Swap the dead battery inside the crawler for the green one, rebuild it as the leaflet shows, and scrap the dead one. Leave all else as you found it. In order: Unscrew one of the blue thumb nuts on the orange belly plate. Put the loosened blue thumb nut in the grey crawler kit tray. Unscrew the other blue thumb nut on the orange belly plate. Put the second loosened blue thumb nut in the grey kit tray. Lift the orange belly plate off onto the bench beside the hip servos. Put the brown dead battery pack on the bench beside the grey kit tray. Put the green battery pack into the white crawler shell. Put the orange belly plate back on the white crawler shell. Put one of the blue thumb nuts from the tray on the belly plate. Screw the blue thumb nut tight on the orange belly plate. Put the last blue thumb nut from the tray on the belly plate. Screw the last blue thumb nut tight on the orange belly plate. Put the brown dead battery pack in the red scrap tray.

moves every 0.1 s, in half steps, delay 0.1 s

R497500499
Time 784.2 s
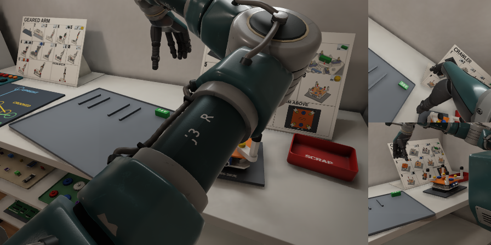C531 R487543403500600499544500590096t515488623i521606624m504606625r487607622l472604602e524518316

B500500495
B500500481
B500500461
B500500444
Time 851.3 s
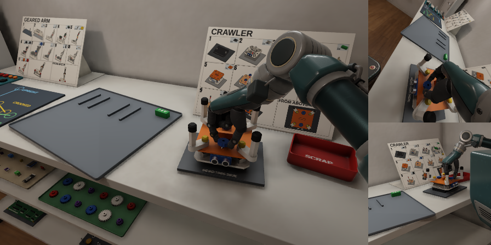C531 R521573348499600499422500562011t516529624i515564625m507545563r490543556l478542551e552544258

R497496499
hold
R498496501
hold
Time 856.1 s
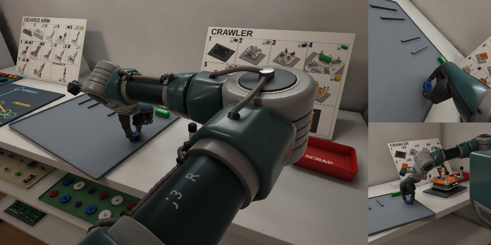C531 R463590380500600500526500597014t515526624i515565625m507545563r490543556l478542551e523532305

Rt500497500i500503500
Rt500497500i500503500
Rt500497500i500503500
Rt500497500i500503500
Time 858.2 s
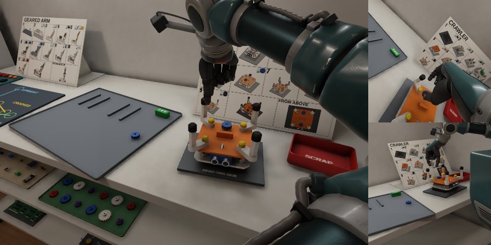C531 R517556370499600499526501597019t515523624i515570625m506544574r490540566l479539559e545523273

R532546494
R512538497
R502524499
R497510499
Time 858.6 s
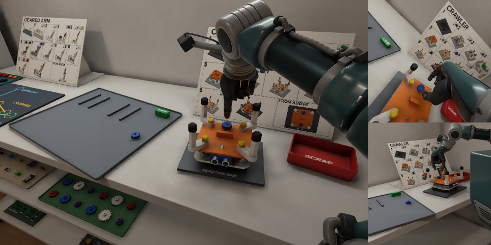C531 R527566369499600499526501597019t515523624i515570625m506544574r490540566l479539559e549529268

hold
hold
R498506501502516499500
R498514501502534499500e494488511
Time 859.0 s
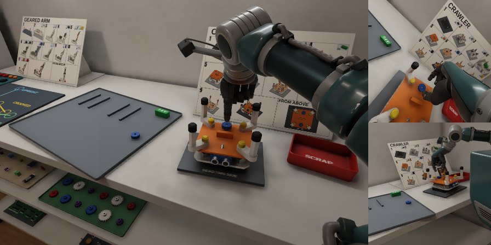C531 R527566369499600499526501597019t515523624i515570625m506544574r490540566l479539559e549530268

R496522501500554500500
R498524501499570498500
R498526501499586498500
R498520501499594498500
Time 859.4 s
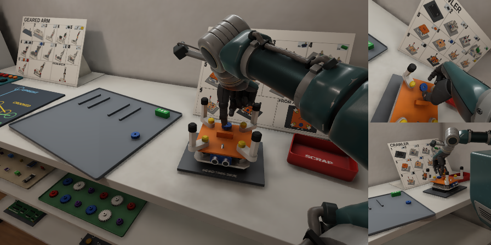C531 R527570369499600499557501582019t515523624i515570625m506544574r490540566l479539559e547527272

R496514500500592500500e459488570
R496510500500582500500
R497508499499562498500
R497508499499542498500
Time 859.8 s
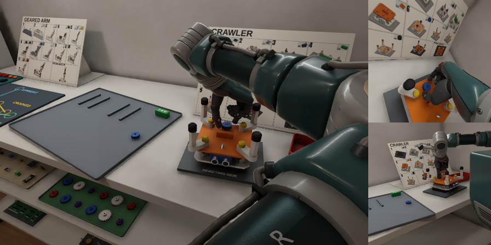C531 R527574369499600500594501533019t515523624i515570625m506544574r490540566l479539559e540525285

R497504499499522498500
hold
hold
Rt500502500i500499500
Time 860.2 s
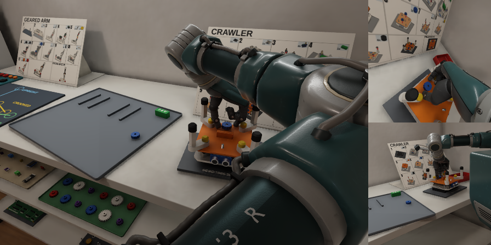C531 R527575369500600500599500514019t515523624i515570625m506544574r490540566l479539559e537526289

R498500501500498500500t500507500i500493500
R498500501500496500500t500502500i500499500
R497500499500492500500t501510498i501490498m500500498r500500498l500500499
R497500499500486500500t502519494i503483494m500500497r500500497l501500497
R498500501500476500500t503526491i504476491m500500497r500500497
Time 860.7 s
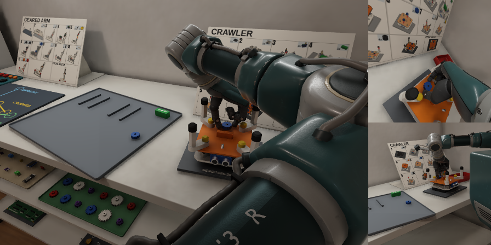C531 R527575369500600500599500516014t515526624i516566625m506544574r490540566l478539559e537526289

R498498501500462500500m500500497r500500497
R497498499500446500500t500517495i501484495m500500497r500500497l501500498
R497500499500422500500t500520494i501483494m500500497l500500498e538504438
R497500499500400500500t500517495i501485495m500500497r500500497l500500498
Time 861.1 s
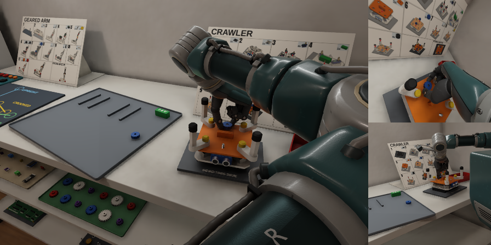C531 R527575369500600500591500541010t517529623i517563624m506544570r490540562l479539556e541527284

R499500498500388500500t500520494i502483494m500500497l500500498
R499500498500386500500t500522492i503480492m500500497r500501497l500501498
R500500500501394502500t500525491i503477491m500500497l500501498e524532447
R500500500501400502500m500500497
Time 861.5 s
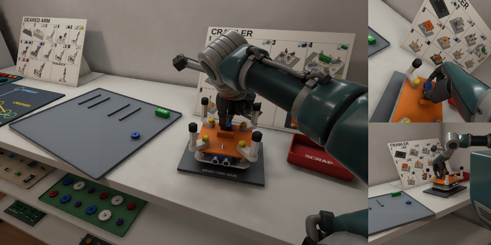C531 R526575369500600499540501592009t517530624i516564624m507544566r490540559l479540553e548531269

R500500500503404501500m500501498r499501499l500501499
R500500500503406501500l500501499
R501500502500404500500
R501500502500398500500t498524491r500501499l500501499
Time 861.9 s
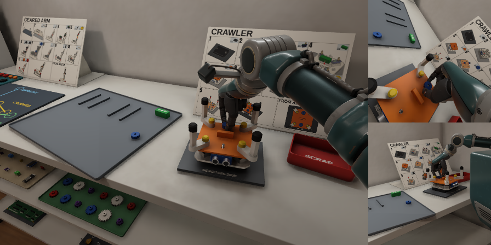C531 R526575368500600500473500596010t518530624i515564624m507545563r490541557l478541552e550538267

R501500502501402502500
R500500500501438502500e482510546
R498500501500476500500
hold
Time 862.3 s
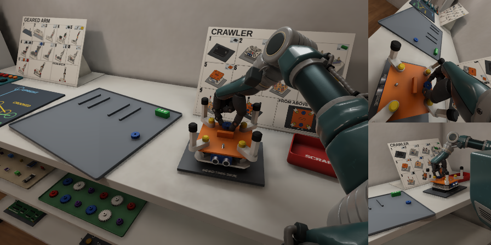C531 R527575368500600500422500562010t518530624i515564624m507545563r490542556l478542551e546543277

hold
R499500503498512501500t497517494i503483494r500501500
R499498503498530501500t499505499i501495499r500501500
R501496502500560500500t500499500i500501500r500499500e518478458
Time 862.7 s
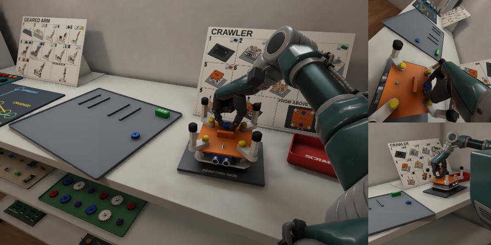C531 R526575368500600500423500564010t518530624i515564624m507545563r490542556l478542551e546543276

R501496502499586498500i500502500r500499500
R497494499500598500500t500499500e516454453
R496494500501596502500t500498500i500501500
R494496500502594499500
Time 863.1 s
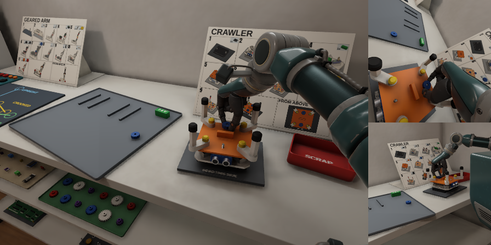C531 R527574369500600499466501594014t518527624i515566625m507545563r490542556l478542551e550537267

R494500500500594500500e490442502
R496498500500594500500
R497498499500596500500i500499500
R498500501500608500500t500499500i500499500m500499502r500500502l500499501
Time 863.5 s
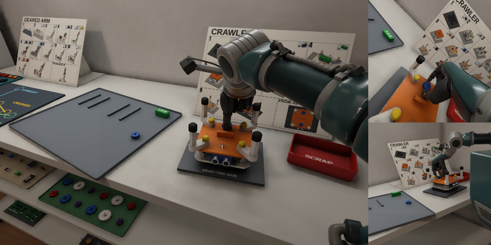C531 R527574369500600499530501595015t518526624i515567625m507545563r490542556l478542551e548526267

R496502501500620500500t499498500i500501500m500499506r500500504l500498504e452466584
R496502501499626498500t498498500i500502500r500499503l500499503
R496504500497616499500m500500506
R496504500497574499500i500502500m500500505r500500502l501498503
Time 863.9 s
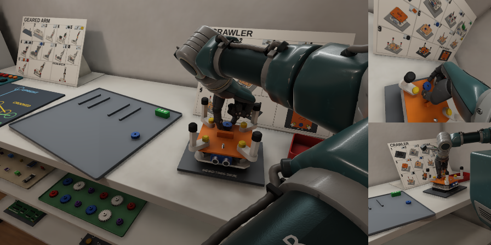C531 R527574369499600501589500545016t517524624i515568625m507544568r490541559l478540554e540519282

Rm500499504r500500502l501498503
Ri500501501m500500502l501499503
Rm500500502r500500502
R497500499t499500500r500500502l500500502
